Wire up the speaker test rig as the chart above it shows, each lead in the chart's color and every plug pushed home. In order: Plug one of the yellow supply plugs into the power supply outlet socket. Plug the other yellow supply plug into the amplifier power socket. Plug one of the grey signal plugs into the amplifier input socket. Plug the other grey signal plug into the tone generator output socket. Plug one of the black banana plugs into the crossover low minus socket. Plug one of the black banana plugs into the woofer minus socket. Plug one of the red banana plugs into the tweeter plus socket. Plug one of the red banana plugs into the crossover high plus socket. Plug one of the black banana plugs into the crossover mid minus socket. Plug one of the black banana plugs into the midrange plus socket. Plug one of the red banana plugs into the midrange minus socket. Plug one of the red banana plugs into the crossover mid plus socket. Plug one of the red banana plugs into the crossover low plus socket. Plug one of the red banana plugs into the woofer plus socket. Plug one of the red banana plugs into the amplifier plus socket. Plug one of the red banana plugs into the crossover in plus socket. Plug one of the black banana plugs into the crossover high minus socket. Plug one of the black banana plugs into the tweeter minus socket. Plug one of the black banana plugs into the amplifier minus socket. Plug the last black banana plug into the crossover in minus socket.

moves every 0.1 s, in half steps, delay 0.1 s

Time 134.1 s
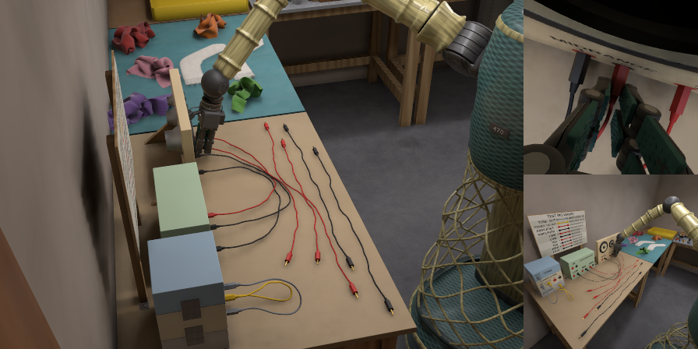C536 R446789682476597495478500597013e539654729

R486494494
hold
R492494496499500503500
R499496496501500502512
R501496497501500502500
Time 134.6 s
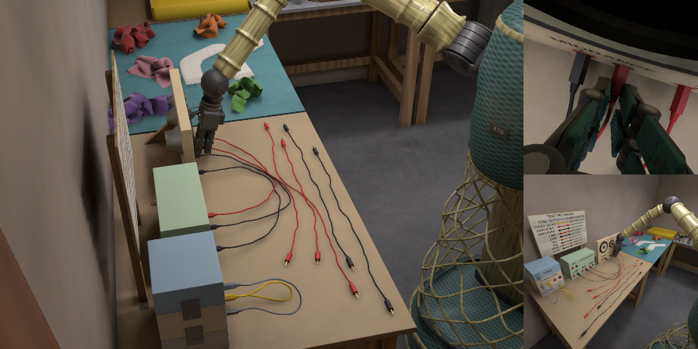C536 R446789682477597495478500598014e539654729

R504498501
hold
R504496501
R508490499
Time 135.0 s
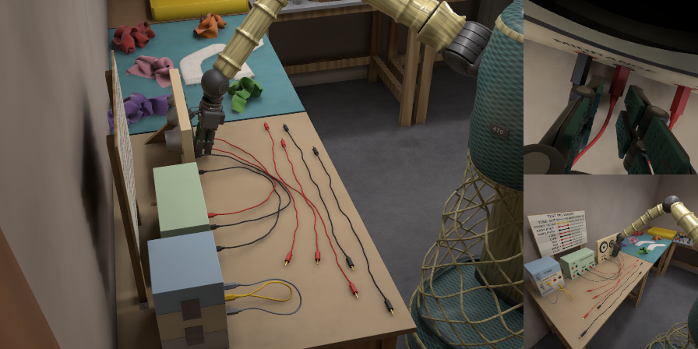C536 R446789682476597495478499598025e539653728

R515480495500500500515
R532468481501496496500e517476507
R553462462503492491500e519474507
R568462436505486482500
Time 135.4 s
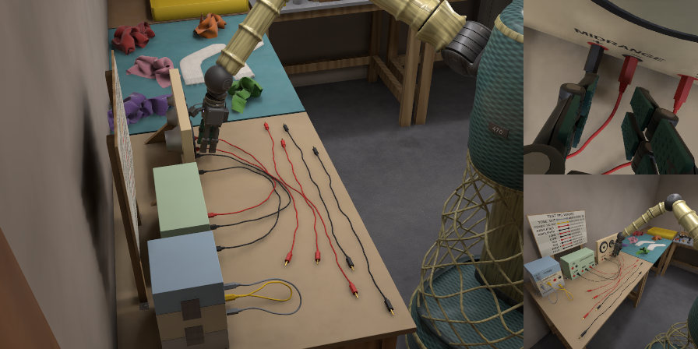C536 R451784680478597495476500597040e541649729

R578466414509480474500
R578474397509476474500e488484456
R575480388508472479500e484490449
R572482385506468486500e484488444
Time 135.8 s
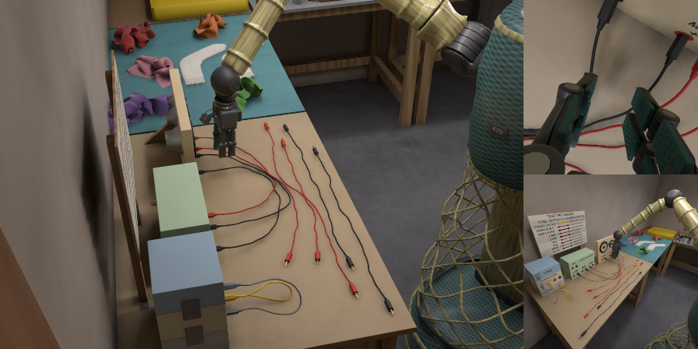C536 R467778661494600498461499592040e542644724

R565486387502466493500e488484443
R562490384499466498500e489484440
R561490382499466498500e490488436
R560490378499464498500e489490432
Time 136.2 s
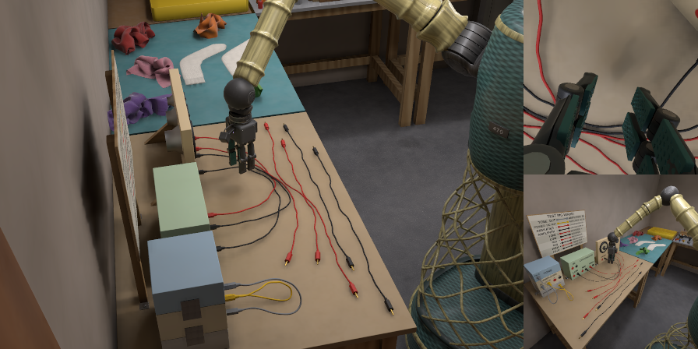C536 R481775636498600500440499580040e539640710

R559492376499462498500e488492428
R555494377498464501500e488496424
R554496380498466501500e490500421
R553498378497468499500e490504417
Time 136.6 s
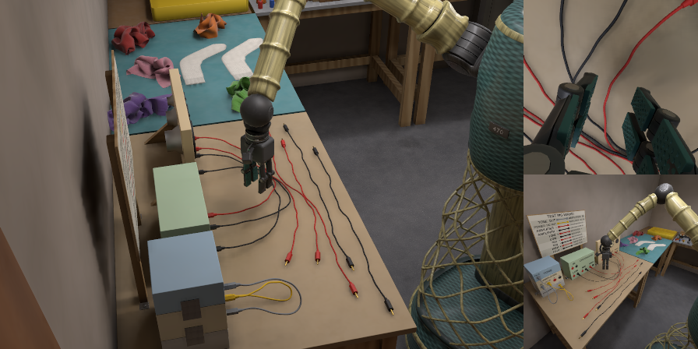C536 R494774610498600500420499561040e537637694

R553498376497468499500e491506413
R553504376499470498500e492510410
R552510380500474500500e496514409
R549520390498478501500e497520411
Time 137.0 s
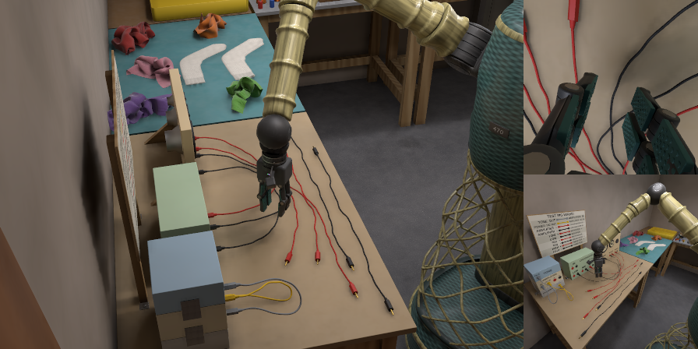C536 R505774584499600500409500540040e536638674

R542528409498484501500e496522422
R527532441498490501500e494522443
R512532471e494520468
R502520493e496512489
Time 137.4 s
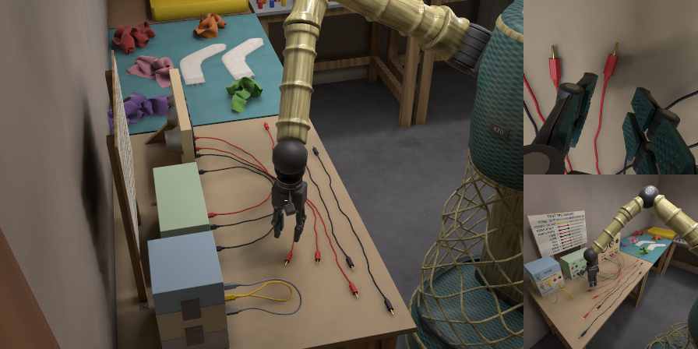C536 R513780567499600500405499531040e535643657

R501506497e499504498
hold
hold
R499498503
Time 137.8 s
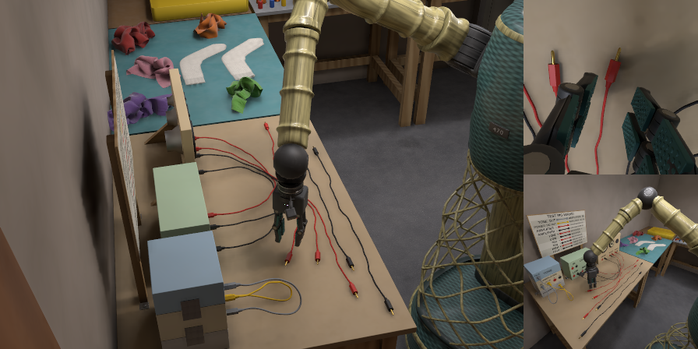C536 R513782566499600499405499531040e535644655

hold
R499500503
R499500504
hold
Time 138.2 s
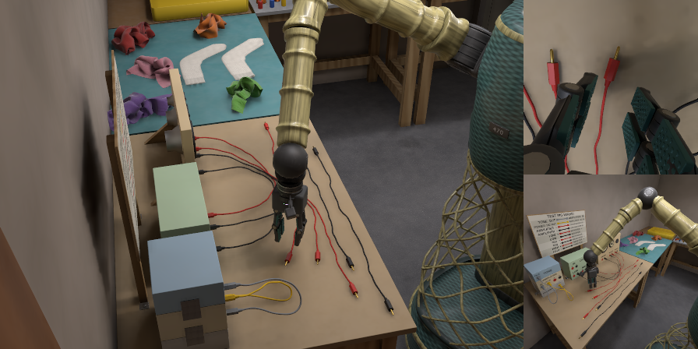C536 R513782567499600499405499531040e534644655

hold
hold
R500502500500500500482
R504512499501500497500
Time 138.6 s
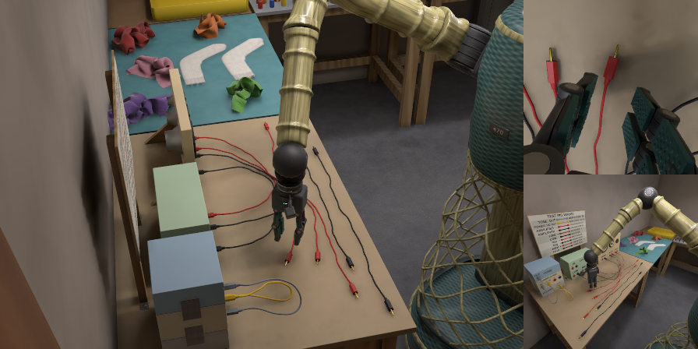C536 R513782567499600499405499531040e534644656

R506524498
R507534496
R507540496502500499500
R505538496
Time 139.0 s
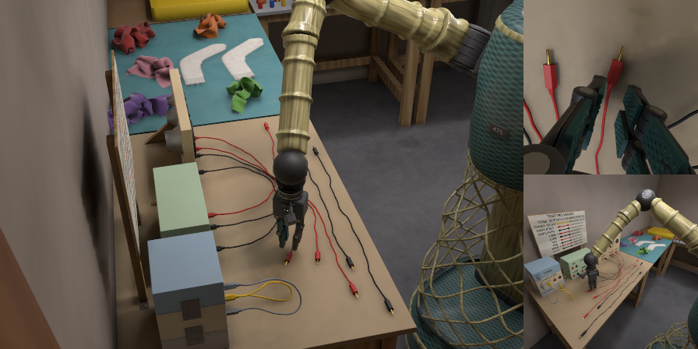C536 R514788567500600500405500531022e534647653

R502534499
R501526502
R500518500
hold
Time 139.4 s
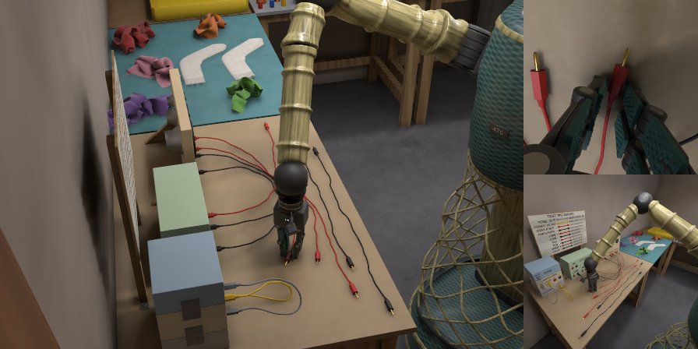C536 R514795567501600500405500531022e532651649

R502502499
hold
R502502499500500500478
hold
hold
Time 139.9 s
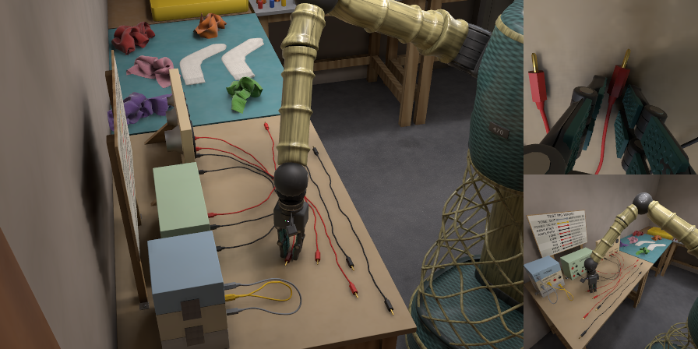C536 R514795567501600500405500531019e532651649

hold
hold
hold
R498484501
R494468502500502500500e502488518
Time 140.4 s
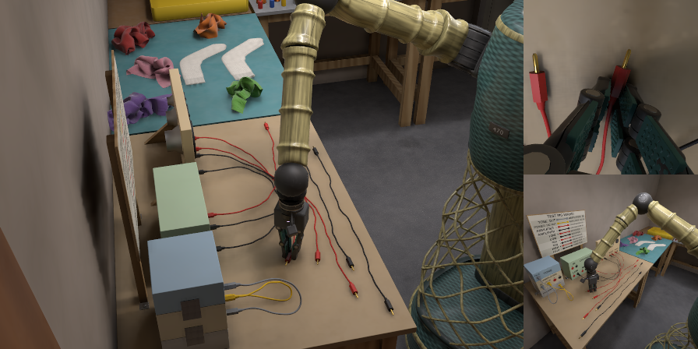C536 R514795567501600500405501531013e532651649

R489454506500514500500e504478526
R482448510500526500500
R468452517500540500500
R453462523498550501500
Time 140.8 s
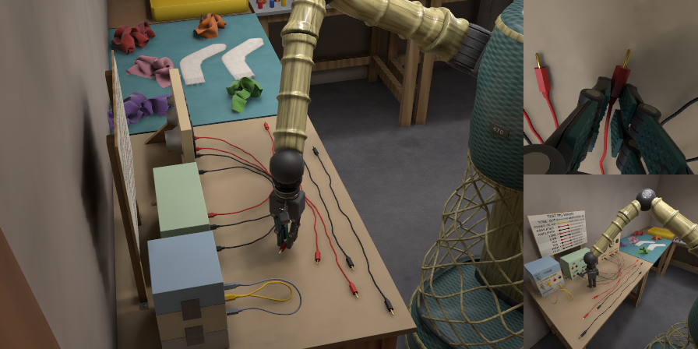C536 R511785568500600500410501544013e534646653

R445480530498556501500
R443496533499556503500e501494510
R445510530501556502500
R443516526501554502500
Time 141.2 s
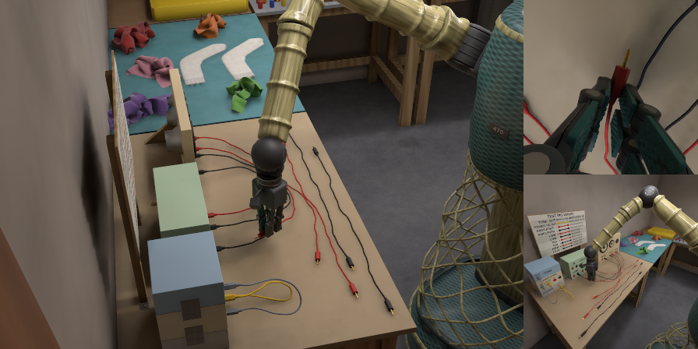C536 R500782574500600499432501573013e535643657

R440520521501554502500
R438520516499550503500
R442516508499540503500
R450512501500528500500e489526491
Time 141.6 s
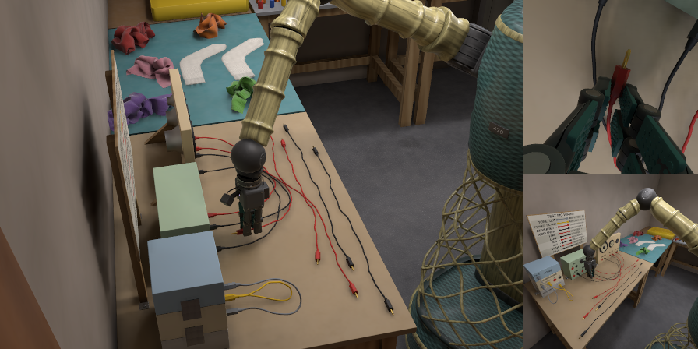C536 R485786579499600499470500595013e534645654

R460508498500514500500e488526495
R467502496e491518499
R482500497e496510499
Re500502500
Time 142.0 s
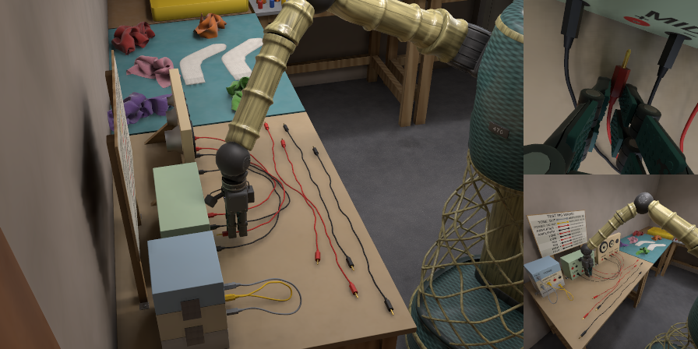C536 R477788579499600499479500598013e531651653

R501498497501500502500
hold
R502500499
hold
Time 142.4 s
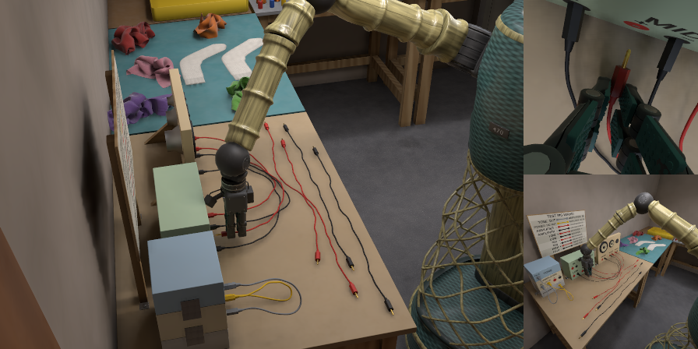C536 R477788578498600500479500598013e532651652

hold
R501498497
R503498497
R503500497
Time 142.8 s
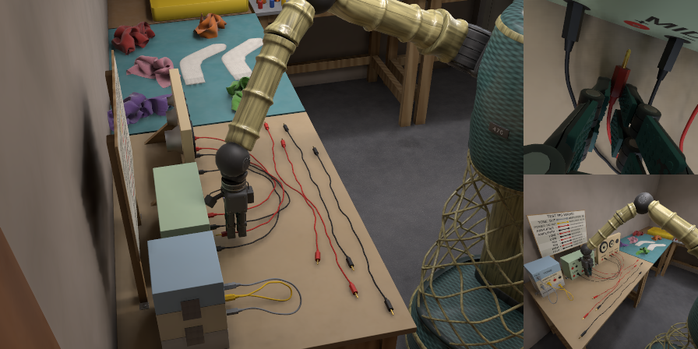C536 R477788578499600500479500598013e532651652

hold
hold
hold
R492500501
R483502499500498500500
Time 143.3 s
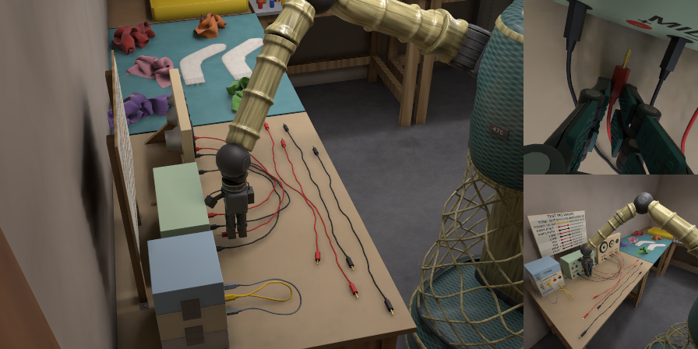C536 R477788578499600500479500598013e532651652

R480502498
R480500496
R484498497
R486498496499500503500
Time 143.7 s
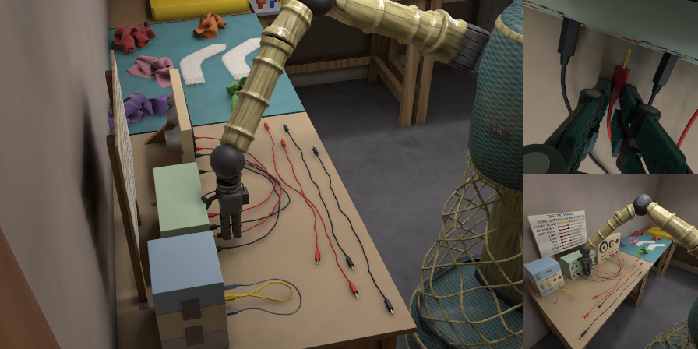C536 R473789578499600500478500598013e530654651

R491498497499500509500
R495498497498500513500
R497496499497500518500
R496494499495500518500
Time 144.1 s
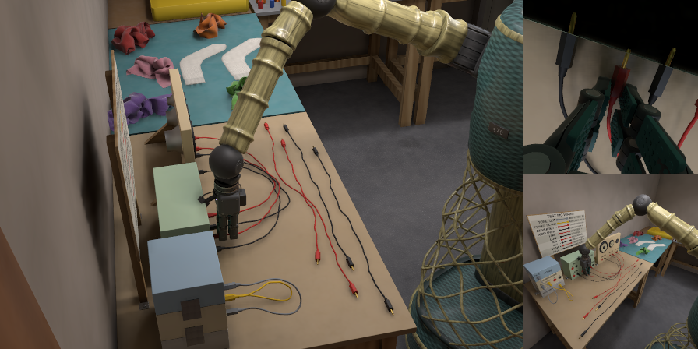C536 R471789577494600499478500598013e531653650

hold
hold
R497494499499500504500
R497494499
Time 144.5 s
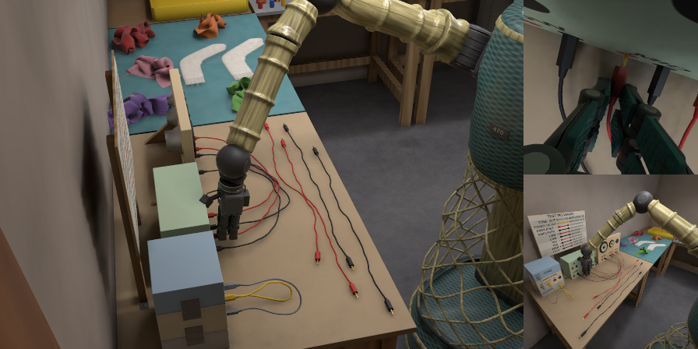C536 R471789577488599497478500598013e533650648

Re499498504
hold
hold
R493496498499500504500
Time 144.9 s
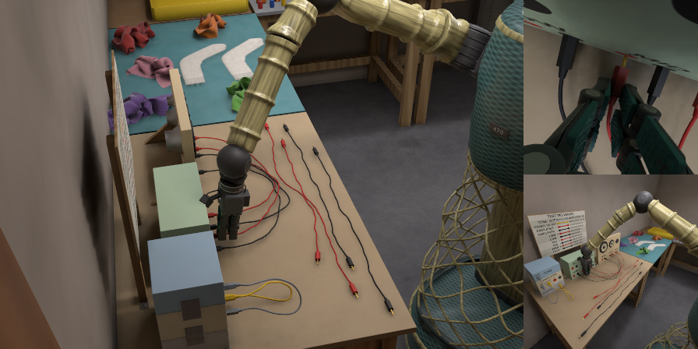C536 R471789577487599497478500598013e533650649

R486496496498500507500
R484496495
R486494496498500507500
R482494495498500507500
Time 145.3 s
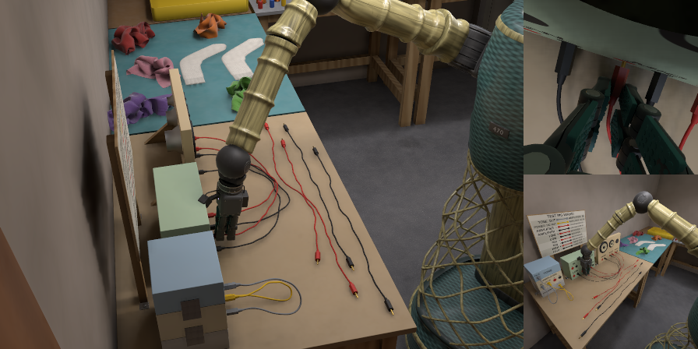C536 R469789577485599497478500598013e533650648

R479494494499500509500
R484496497498500507500
hold
hold
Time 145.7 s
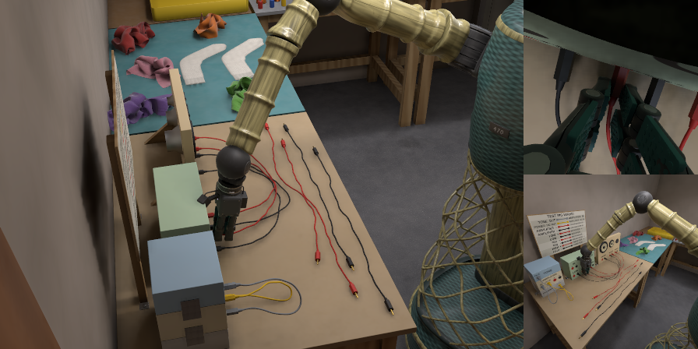C536 R468789577483598496478500598013e534650647

R493496498499500503500
R500498500500500500512
hold
hold
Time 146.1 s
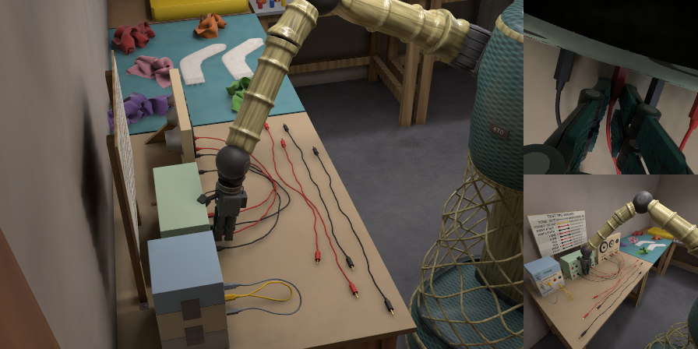C536 R468789577483599496478500598016e533650647

hold
R504496499
R511488501
R518478503500498500515
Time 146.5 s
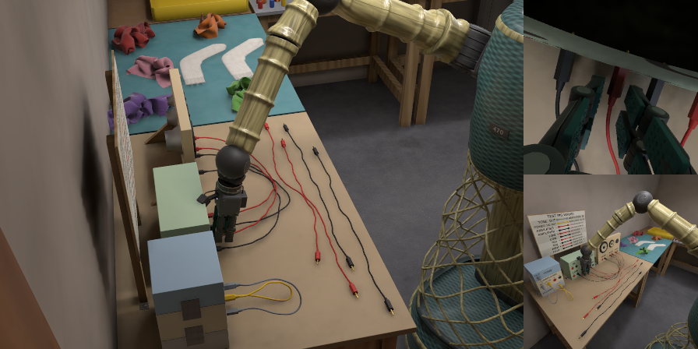C536 R468789577483598496478500598025e534649647

R532470502501492497500
R544466501501486496500
R561466500504472492500
R575468497505460488500e501482548
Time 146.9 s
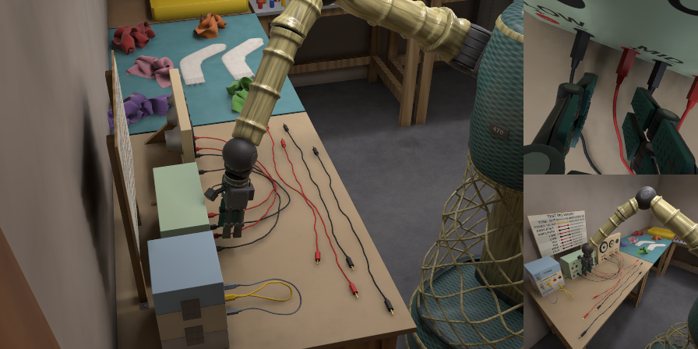C536 R475783577484599495473500596040e536643650

R582474493506452486500e494492548
R579478492508448485500e493498538
R574484489509448489500e495500525
R574486489508448491500
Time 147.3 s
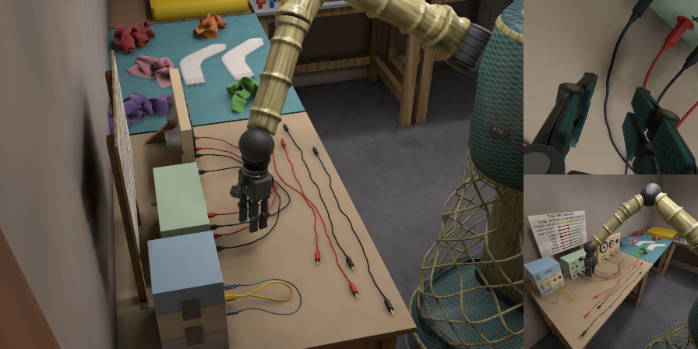C536 R491777576495600496442500581040e536640658

R574488487506448494500
R573488485503446497500
R574492483501446497500e502496506
R576496482501450497500e501498504
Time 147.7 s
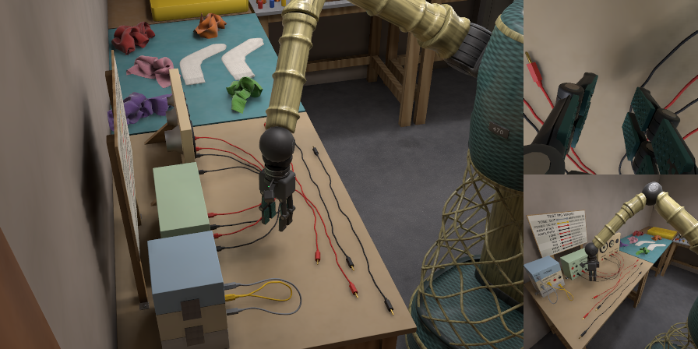C536 R507774573499600499414500552040e537638661

R581504478499450498500e502498493
R579510479500454500500e501500485
R564522484500464500500
R543530490499478498500
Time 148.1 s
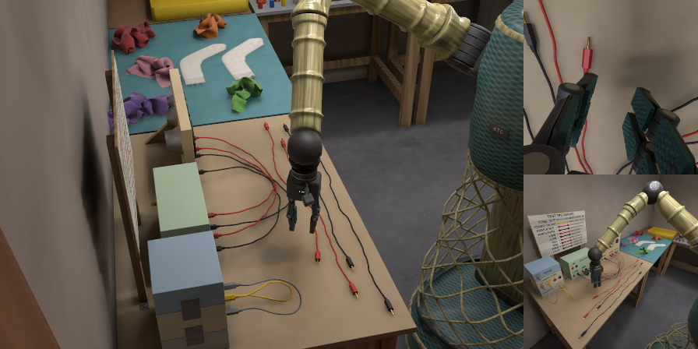C536 R524775569500600499401500517040e538637659

R523534495499490498500
R510530499500496500500
R504516499
R502504499
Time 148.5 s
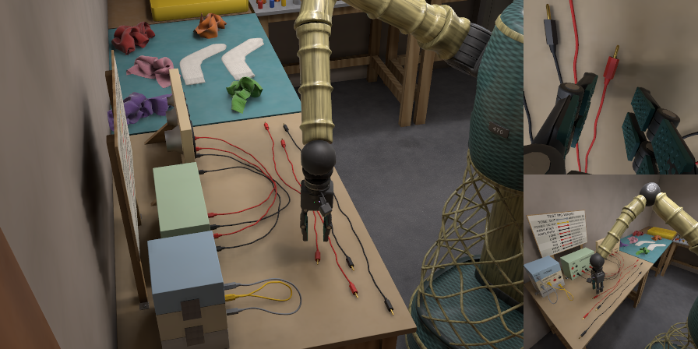C536 R530781568500600499400500506040e537640655

hold
hold
R504512499502502499482
R508524498
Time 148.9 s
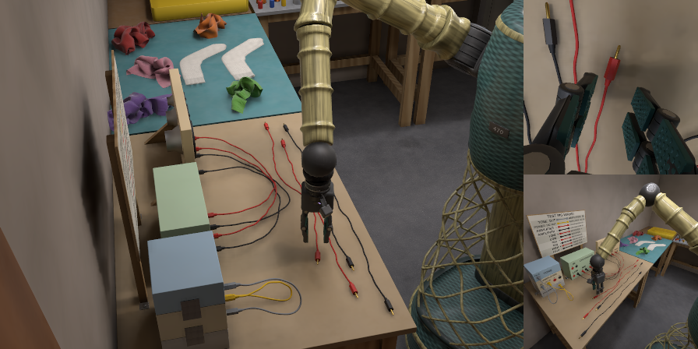C536 R531782568500600499400500506040e537640654

R508534499
R506538500502502499500e494520481
R504538501e492522482
R500534500e493518485
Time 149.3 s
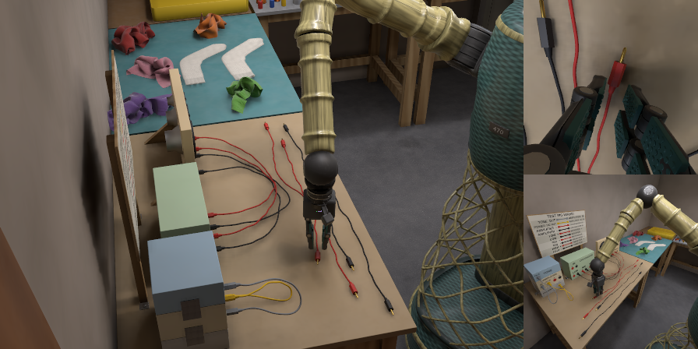C536 R532789568501600500400500507022e536643650

R500526500e496514487
R500518500e498510492
R500508500
hold
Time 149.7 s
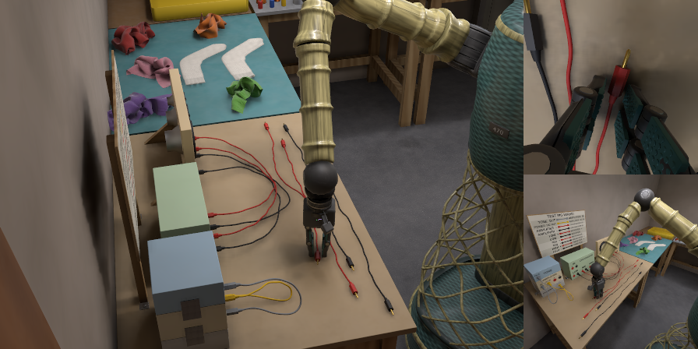C536 R532795568501600501400501507022e535647647

R502502499500500500478
hold
hold
hold
hold
